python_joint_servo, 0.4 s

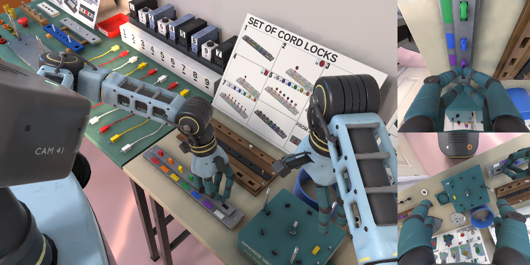R joints 89 1 -73 72 -96 106 160, 472 56 248, 0 0 -100, 0 100 0, 112, tips 19 -66 131, 19 66 131, -19 66 131, -19 -66 131. L joints 18 75 -38 126 -105 66 64, 383 236 56, 13 -31 -94, 93 37 0, 0, tips 18 6 131, 19 -8 132, -19 -7 132, -19 8 132. Torso joints 679. Base. Camera 158 -196 791, 26 63 -73, 92 -40 -2
right.servo_j([1.553, 0.012, -1.278, 1.259, -1.681, 1.844, 2.801])
right.gripper.move(0.112)
right.move_thumb(0.019, -0.066, 0.131)
right.move_index(0.019, 0.066, 0.131)
right.move_middle(-0.019, 0.066, 0.131)
right.move_ring(-0.019, -0.066, 0.131)
left.servo_j([0.323, 1.301, -0.669, 2.194, -1.829, 1.147, 1.118])
left.gripper.move(0.000)
left.move_thumb(0.018, 0.006, 0.131)
left.move_index(0.019, -0.008, 0.132)
left.move_middle(-0.019, -0.007, 0.132)
left.move_ring(-0.019, 0.008, 0.132)
torso.move(0.679)
base.move(0.000, 0.000, 0.000)

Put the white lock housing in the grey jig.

right.servo_j([1.553, 0.013, -1.278, 1.260, -1.681, 1.844, 2.801])
left.servo_j([0.354, 1.336, -0.616, 1.998, -1.660, 1.162, 0.880])
left.gripper.move(0.015)
left.move_thumb(0.018, 0.015, 0.131)
left.move_index(0.019, -0.016, 0.131)
left.move_middle(-0.019, -0.016, 0.131)
left.move_ring(-0.019, 0.016, 0.131)
